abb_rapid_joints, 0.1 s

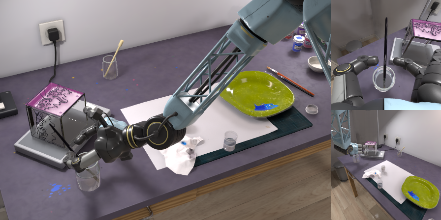R joints 21 70 39 111 144 33 -121, 776 301 121, 57 68 -46, 77 -64 0, 35, tips 0 -30 158, 30 124 158, 0 28 160, -30 125 157. Torso joints 598. Camera -116 493 1000, 68 -35 -64, -44 -90 3
MoveAbsJ [21.5,70.3,39.2,111.2,144.2,33.3,-120.8], vmax, fine, tool0;
g_MoveTo 35.1;
Set_thumb [0.0,-30.2,158.1];
Set_index [30.3,123.6,158.0];
Set_middle [0.0,28.2,160.0];
Set_ring [-30.3,124.7,156.9];
Set_torso [598.5];

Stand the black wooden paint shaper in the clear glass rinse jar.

MoveAbsJ [21.7,70.1,39.2,111.6,144.1,33.4,-120.8], vmax, fine, tool0;
g_MoveTo 38.4;
Set_thumb [0.0,-33.2,158.1];
Set_index [30.3,124.6,156.0];
Set_middle [0.0,31.2,160.0];
Set_ring [-30.3,125.6,156.7];
